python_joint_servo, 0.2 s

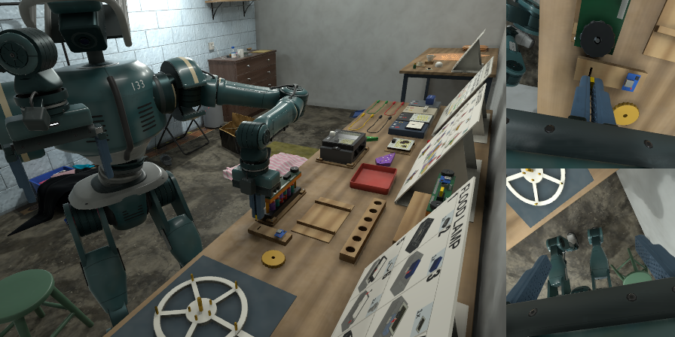R joints -36 142 57 112 -51 81 -122, 379 -161 1083, 0 0 -100, 0 -100 0, 110. L joints 72 55 -80 119 -101 91 -7, 389 212 860, 0 0 -100, 94 34 0, 4. Torso joints 349. Base. Camera 969 -195 1328, -74 51 -44, 59 80 -6
right.servo_j([-0.627, 2.480, 0.987, 1.950, -0.882, 1.418, -2.129])
right.gripper.move(0.110)
left.servo_j([1.253, 0.957, -1.390, 2.079, -1.768, 1.588, -0.115])
left.gripper.move(0.004)
torso.move(0.349)
base.move(0.000, 0.000, 0.000)

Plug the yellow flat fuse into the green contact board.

left.servo_j([1.337, 0.972, -1.323, 2.103, -1.656, 1.684, -0.109])
left.gripper.move(0.000)
